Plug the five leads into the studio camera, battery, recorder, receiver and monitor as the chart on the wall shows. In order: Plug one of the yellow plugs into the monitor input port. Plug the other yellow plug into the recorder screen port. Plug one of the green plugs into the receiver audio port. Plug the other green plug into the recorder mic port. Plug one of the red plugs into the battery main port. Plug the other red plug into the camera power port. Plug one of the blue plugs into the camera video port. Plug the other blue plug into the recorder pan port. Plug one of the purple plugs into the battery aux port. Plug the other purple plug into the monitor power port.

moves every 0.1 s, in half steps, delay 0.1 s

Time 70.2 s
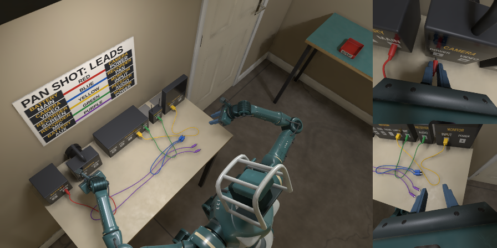C557 R566793450441579519529499596038e669774433 L413820369455579542568500573011e471782279

L500500503
L497500503
L494500505
L494500505
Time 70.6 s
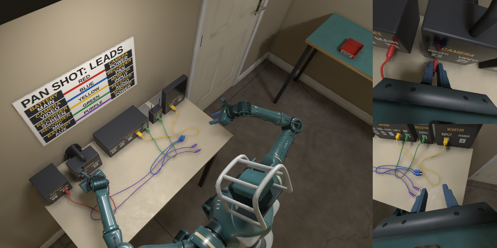C557 R566793450441579519529499596038e669774433 L412820370455579542568500573011e471781281

L494502505
L494502505
L493502507
L491502508
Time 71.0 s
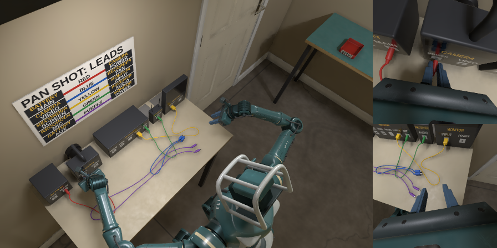C557 R566793450441579519529499596038e669774433 L411820371455579542568500573011e470782282

L488502511
L487502512
L485502513
hold
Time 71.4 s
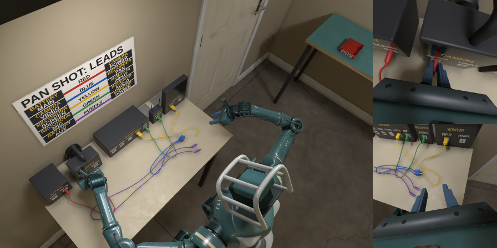C557 R566793449441579519529499596038e669774433 L410820373455579541568500573011e470782285

hold
L496502504e500494497
L501500499
hold
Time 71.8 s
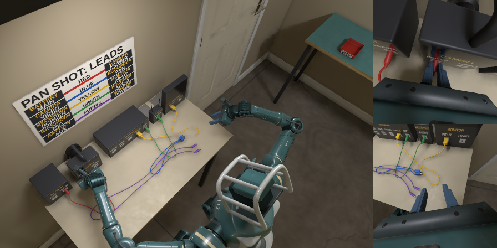C557 R566793450441579519529499596038e669774433 L410820373455580541568500573011e470781285

hold
hold
L501500499500500500516
hold
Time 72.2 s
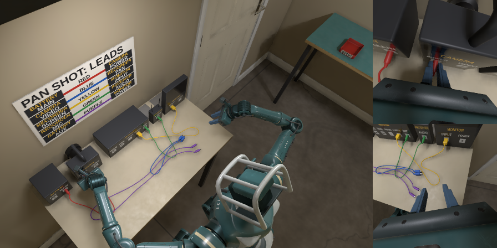C557 R566793450441579519529499596038e669774433 L410820373455579542568500573011e470781284

hold
hold
R494504500499508499500 L506488495
R485510498496522493500 L516468482
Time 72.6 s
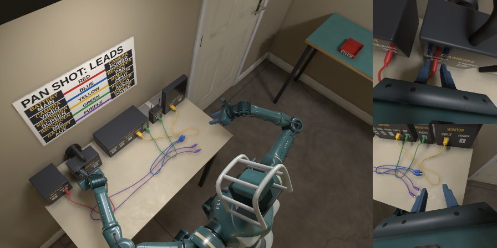C557 R566793450441579519529499596038e669774433 L410820372455579542568501573027e470781284

R471518492492540485500e451434515 L536448465500502500500
R459528488490558480500e417404516 L558432447500504500500
R454532485485570478500 L582430436500510500511
R454534485481576479500 L601446432499520499500
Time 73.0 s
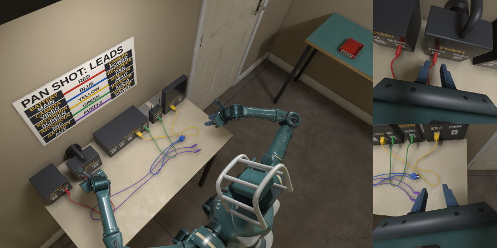C557 R560797448456585529554500584038e659762436 L418810366455579542569501572027e472777274

R452534487478576482500 L612460433499528499500
R452532489478574485500e378450495 L616466434499532499500
R452534489476574489500e389466491 L619466437499534499500
R452536487473574492500 L617464439499536499500
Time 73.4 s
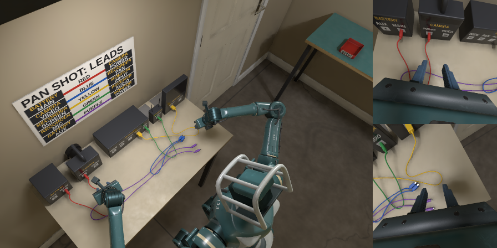C557 R550804445486594531590499543038e632747437 L440800351463578549581501559038e477777254

R453538484472574499500 L604468445500532497500
R453538484472574502500 L580478457500526497500
R458536487476566503500 L549490474499516499500
R464532490480554505500 L522496488499508499500
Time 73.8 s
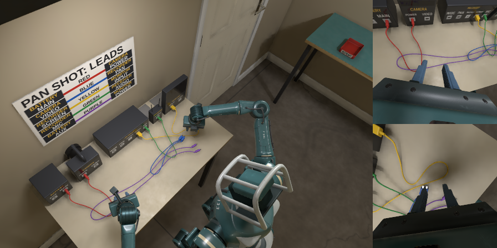C557 R540812442502599514599500489038e613746436 L461793339475578557592501540038e485779240

R472524493486540505500
R482516495490528504500
R489510497493518504500
R494506500497510503500
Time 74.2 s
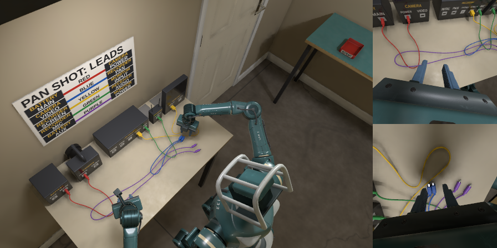C557 R534817440502600502591499458038e607750437 L464793338477579557593501537038e486780239

hold
hold
hold
R507514513500506500482
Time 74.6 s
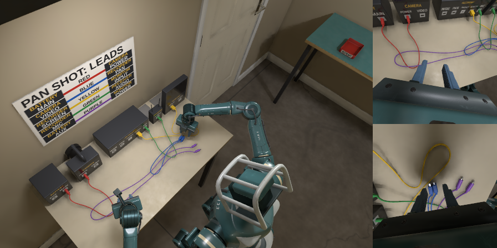C557 R533818440501600500589499454038e607751437 L464793338477579557593500537038e486780239

R514528525500512500500
R514536525499510501500
R509534519
R505530509
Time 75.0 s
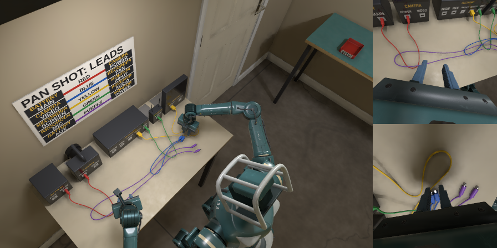C557 R535824444501600500586499449020e608753438 L464793338477579557593500537038e486780239

R501524501
R497514494e497508503
R493506490e496512504
R492502485
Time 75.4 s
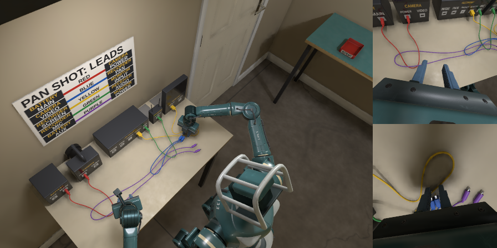C557 R535828443500600500586499449020e608756440 L464793338477579557593500537038e486780239

R491502484
R491502484
R493502487
R496502493
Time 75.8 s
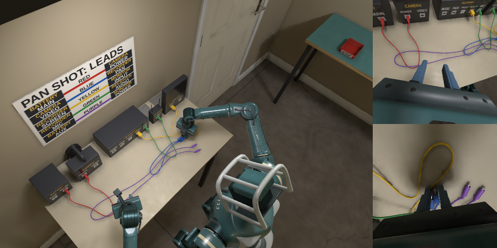C557 R534829441501600500586499449020e607756439 L464793338477579557593500537038e486780239

hold
hold
hold
R501500501500500500495
hold
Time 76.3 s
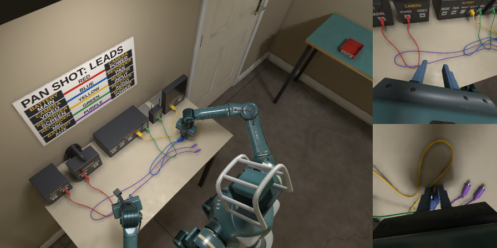C557 R533829440501600500586499449020e606756439 L464793338477579557593500537038e486780239

R501500501
hold
R497500497
R493500493
hold
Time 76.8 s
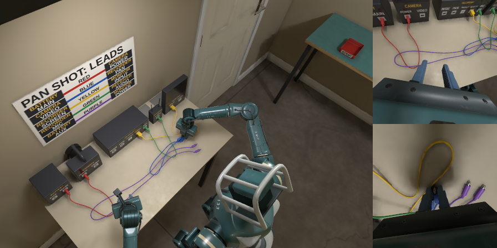C557 R533829440501600500586499449015e606756439 L464793338477579557593500537038e486780239

R500500497500500500485
hold
R501500501
hold
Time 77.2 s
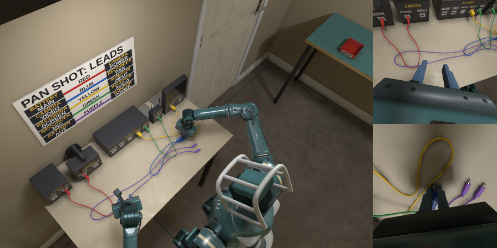C557 R533829439501600500586499449013e606756439 L464793338477579557593500537038e486780239

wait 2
R500496500
R499478499
R496454496501498501500 L503500503501500499496
R477438478507484510500 L513504520505498490500
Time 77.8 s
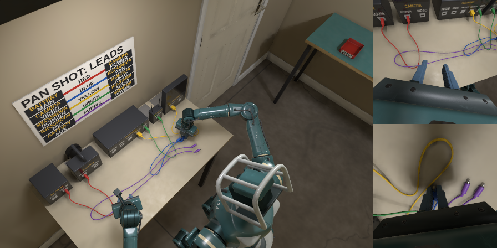C557 R533827439501600500586499449012e606756439 L464793338477579557593500537038e486780239

R455434457510470520500 L528508545509496478500
R438452438513458529500 L542514573516492464500
R427472429511448536500 L554516594520490454500e471490548
R423484424507444540500 L562516603522490450500e471490551
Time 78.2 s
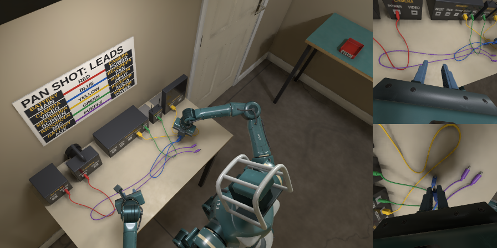C557 R525815431487599505593514467012e606750436 L470794347487577562591484539034e483779244

R423486424504444543500 L565514603525490450500e474496548
R423486424501444543500 L566514602526490452500
R423486424495446542500 L562516600526492454500
R423486424491446541500 L550520587520494465500
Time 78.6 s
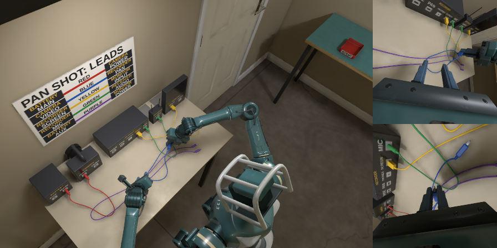C557 R506811413454589495588546511012e602755438 L485798372511564576572442539034e475779258

R425486430487446539500 L535522568512496478500
R438490441486456532500 L519520548
R455494457489468524500 L510518532503498497500
R476498476494482514500 L505512517
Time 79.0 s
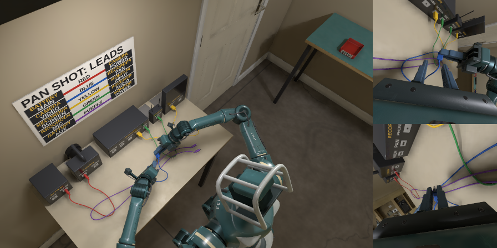C557 R493809401441575472568566532012e597765439 L491802384518557580562430536034e473780266

L501506507
L500502503
hold
hold
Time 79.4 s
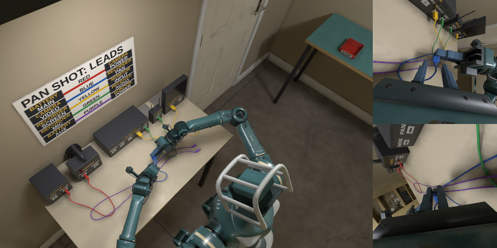C557 R490809398439571465561571536012e595769439 L492803387517556581562430536034e472781268

hold
L505508514
L509516530
L510520534
L509518530
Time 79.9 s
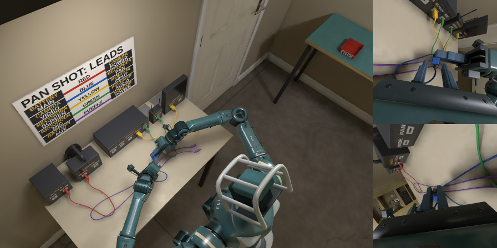C557 R490809398439571465561570536012e595769439 L493806391517556581562430536034e472781271

L506514522
L501508513500500500466e498496510
L500504506
hold
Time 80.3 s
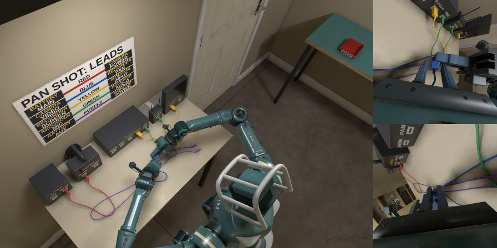C557 R490809398439571465561571536012e595768439 L494808395517556581562430536028e471781276

hold
hold
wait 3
R500500500500500500514
hold
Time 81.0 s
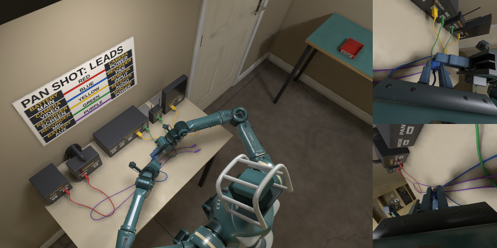C557 R490809398439571465561570536012e595768439 L494808395517556581562430536019e471781276

hold
hold
R501498501 L500500500
R515482511
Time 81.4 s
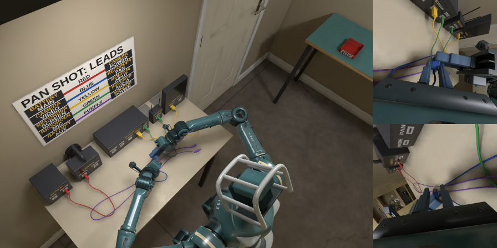C557 R490809398439571465561570536026e595768439 L494808395517556581562430535019e471781276

R533460524500500500512
R556434538
R574420546501500499500 L496500498
R592430554512496495500e583468511 L478498491495496507500
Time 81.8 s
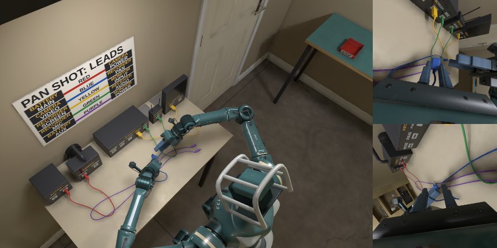C557 R499798404439571465561570536038e602766442 L494808395517556581562430535019e471781276

R602454561523490490500e583470505 L454496482491494517500
R607480570536486486500 L428494471485490525500
R607498576545482484500 L404496463479486530500
R607508576549478488500 L394498461476484533500
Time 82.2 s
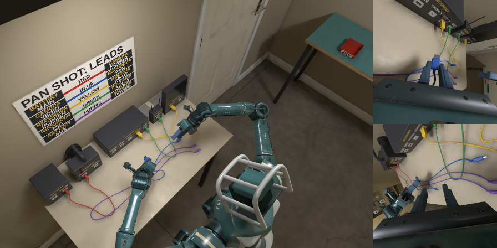C557 R520790417446581476563557553038e620761443 L482807390505564577568442544019e471779274

R610510576551476494500 L391504461476484533500e505472493
R611508577552474498500 L394512461476484533500e503478497
R610506578554472502500 L396518460475484531500
R607508578554470505500 L396524460473484530500
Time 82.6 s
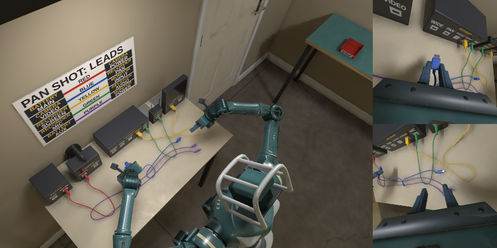C557 R544791434451587499552530580038e639763443 L460809382480575563573468561019e472774272

R604508575552468509500 L394528461473484530500
R585504560542472510500 L396532476476486527500
R560504542529480508500 L404538493479488522500
R532504523515488505500 L427538512487492512500
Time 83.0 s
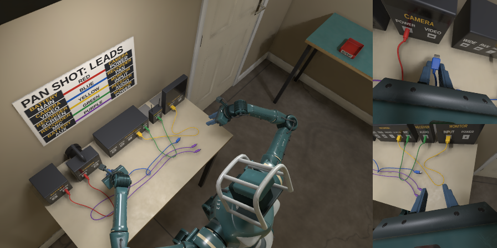C557 R563792448443580517532503595038e663774437 L437816376458579546570495572019e472774275

R511502509 L452534525e497504544
L472520526
L484508521
L488502514
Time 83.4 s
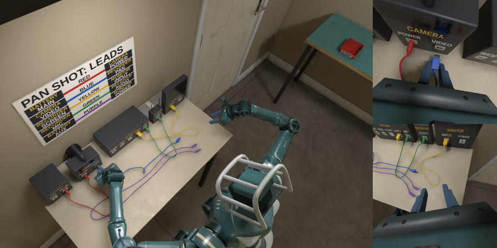C557 R566793450441579518529500596038e667778435 L427821380455579541568501573019e471775284

L491502508
L494502505
L498500504
hold
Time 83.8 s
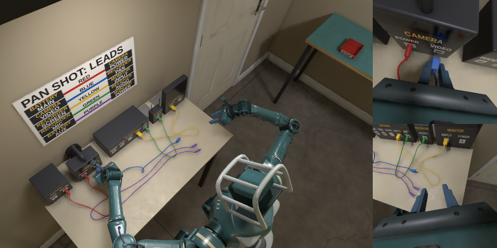C557 R566793450441579518529500596038e667778435 L426822381455579541568501573019e471775286

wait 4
R500500497
hold
R500500500
hold
hold
L499500501
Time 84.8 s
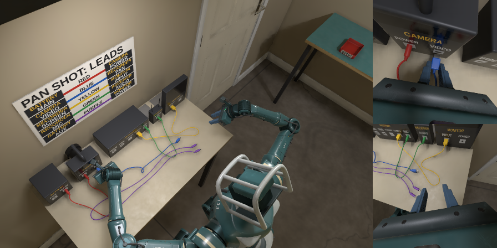C557 R566793450441579518529500596038e667778435 L426822382455579541568500573019e471775286

L497500506
L497500508
L495500507
L496500504
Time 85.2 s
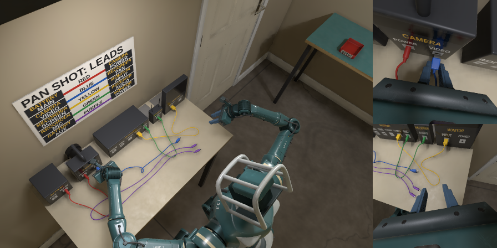C557 R566793450441579518529500596038e667778435 L425822383455579541568500573019e471775288

L494498505
L493498507
L493500507
L490500509
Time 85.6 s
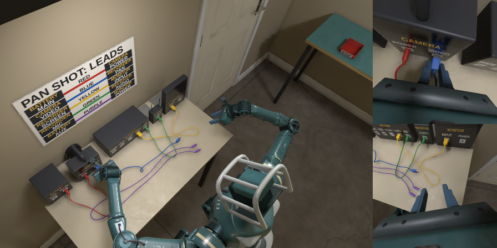C557 R566793450441579518529500596038e667778435 L424822384455579541568500573019e471776289

L487500512
L484500512
L485500511
L487500509
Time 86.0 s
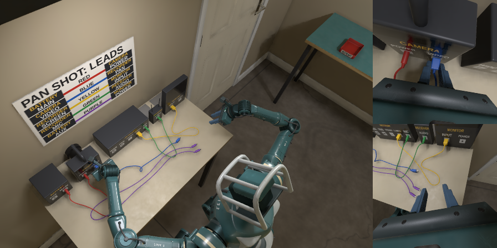C557 R566793450441579518529500596038e667778435 L423822385456580541568500573019e471776291

L488500508
L493500504
L499500499
hold
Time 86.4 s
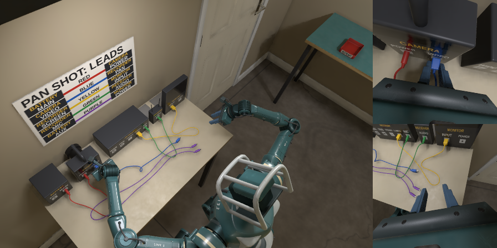C557 R566793450441579518529500596038e667778435 L423822385455580541568500573019e471776291

L500500500
hold
hold
L499500499500500500515
hold
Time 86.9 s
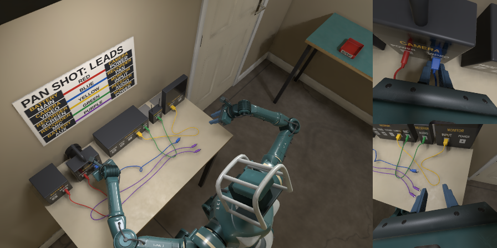C557 R566793450441579518529500596038e667778435 L423822385455579541568500573019e471776291

hold
hold
R493504498500510497500 L507488493
R480510493498526491500 L519468482
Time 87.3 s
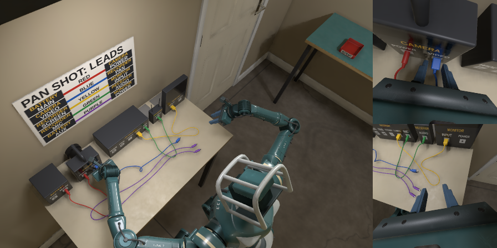C557 R566793450441579519530500595038e667778435 L423821384455579541568500573034e471776290

R467520487492546485500e438456527 L538446465501502501500
R451528485488566481500e401434534 L558434447500504500500
R444530483485580478500e373426533 L571434430500510500504
R443532482481584479500e363436522 L577444416500520500500
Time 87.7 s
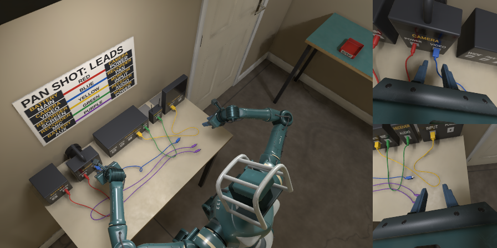C557 R558797447461586532564500577038e654769440 L432809375455579543570501572036e472772281

R444534481478584485500e367452508 L582456409499528499500
R446534479476584489500e374468499 L583458407499532499500
R446534479473584492500e386482494 L583460407499534499500
R443536479472584496500e400496491 L584460405499536499500
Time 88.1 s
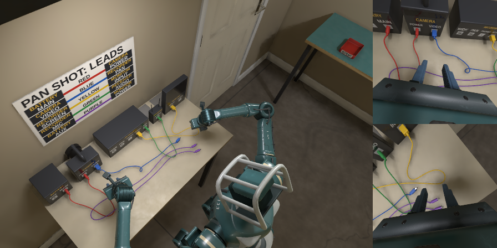C557 R546805443492595531597499526038e626758443 L450799356464578551582501557038e476772258

R443538479472584502500 L575466413499532499500
R443540482473584506500 L558476433499526499500
R448538485477574507500 L537486461499516499500
R457534488481562509500 L516494482499508499500
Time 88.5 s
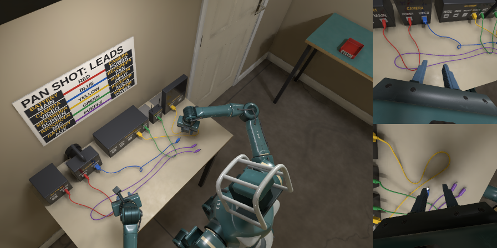C557 R534813438505599511594499465038e607760441 L463793339475578557592501539038e485777240

R468526491487546509500
R478518493491532508500
R486512497496520504500
R492506500497510503500
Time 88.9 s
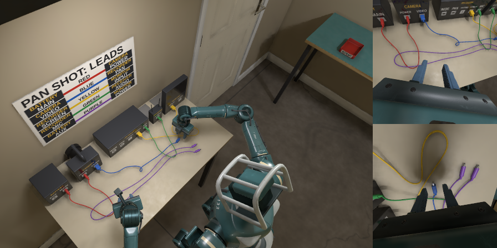C557 R527818436501600501578499437038e602764441 L465793338477579557593501537038e486778238

R497502500499504501500
hold
R500500500
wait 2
R500520500500498500488
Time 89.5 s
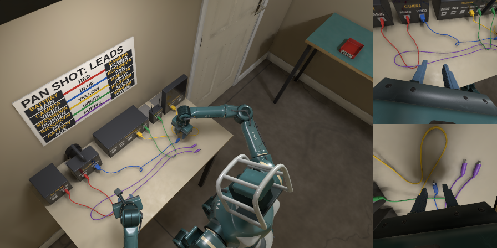C557 R526818436501600500576499435038e601764441 L465793338477579557593501537038e486778239

R500538503500494500500
R501548504
R500542503
R500530500
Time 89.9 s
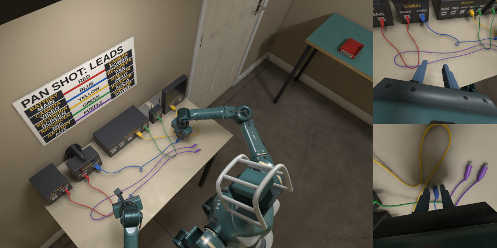C557 R526825437501600500578499437026e601767441 L465793338477579557593501537038e486778239

R501516501500500500474
R503508500
hold
hold
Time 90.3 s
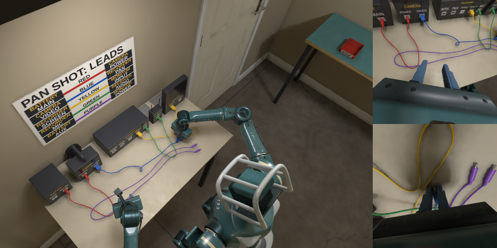C557 R527829437501600500578499437013e601769442 L465793338477579557593501537038e486778239

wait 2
R500496500 L503500503501500499496
R499476499 L515504522505498490500
R494450497501494501500 L532510544507498480500
R485434487507474510500 L552512572513496469500
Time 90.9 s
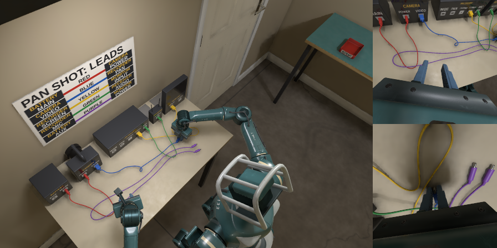C557 R527828437501600500578499437012e601768442 L466793340479579558593498537034e486778239

R474434475512450519500e512470495 L565512592517494460500
R469452466513434526500e517480498 L571512598519494456500e469482552
R465472462509428530500 L569514597520492454500e475484553
R465482462504428531500 L571512595522492456500
